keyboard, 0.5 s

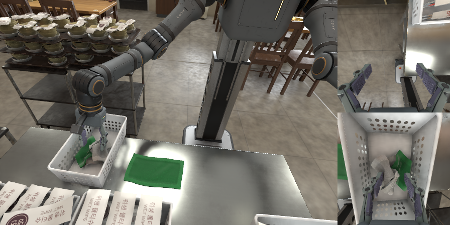R -234 506 402, -12 98 -13, -98 -10 15, 56. L 531 402 240, 0 100 0, -100 0 10, 106. Camera 570, 4 66 75, 100 -6 0

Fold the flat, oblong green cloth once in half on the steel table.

R> d2 s1
